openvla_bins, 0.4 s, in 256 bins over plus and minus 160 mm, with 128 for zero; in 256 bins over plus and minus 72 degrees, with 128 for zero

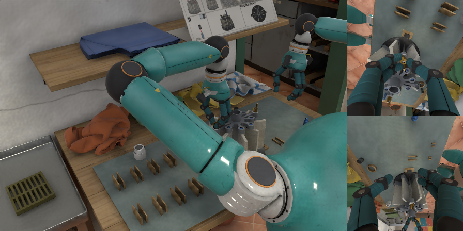R 391 -83 1143, -16 90 41, 51 43 -75, 53, tips 0 -36 145, 12 35 146, -12 35 146. L 129 18 997, 7 84 53, -72 -33 61, 5, tips 0 11 145, 12 -12 146, -12 -10 146. Base. Camera 753, -6 -85 -53

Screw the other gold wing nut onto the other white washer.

128 128 128 128 128 128 108 128 128 128 128 128 128 128 128 128 129 128 128 132 190 168 0 128 127 128 128 129 128 128 130 128 128 128 128
